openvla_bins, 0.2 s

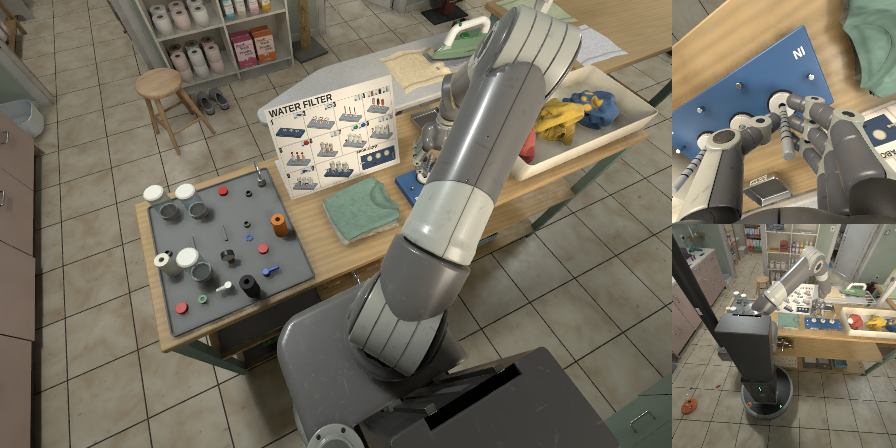R 303 -194 1027, -2 50 87, -99 -12 5, 8, tips 0 -16 176, 30 12 177, 0 15 178, -30 12 177. Base. Head -26 60. Camera 894, 0 -50 -87

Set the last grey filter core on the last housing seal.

129 130 131 129 122 131 0 128 127 128 128 128 128 128 129 128 128 128 128 128 128 128 128 128
